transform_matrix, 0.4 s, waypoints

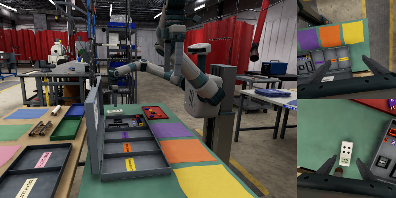R 681 -299 91, 0 0 -100, -16 99 0, 81. L 471 567 460, 0 0 -100, 0 100 0, 128. Base. Camera 712 1319 537, -19 -95 -24, -98 19 2
right matrix: -0.987 -0.162 0.000 0.681 -0.162 0.987 0.001 -0.299 0.000 0.001 -1.000 0.091; gripper: 0.081
left matrix: -1.000 0.000 0.003 0.471 0.000 1.000 -0.005 0.567 -0.003 -0.005 -1.000 0.460; gripper: 0.128
base: 0.000 0.000 0.000

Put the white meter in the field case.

right matrix: -0.987 -0.162 -0.001 0.679 -0.162 0.987 0.001 -0.304 0.000 0.001 -1.000 0.052; gripper: 0.072
left matrix: -1.000 0.001 0.003 0.471 0.001 1.000 -0.004 0.567 -0.003 -0.004 -1.000 0.460
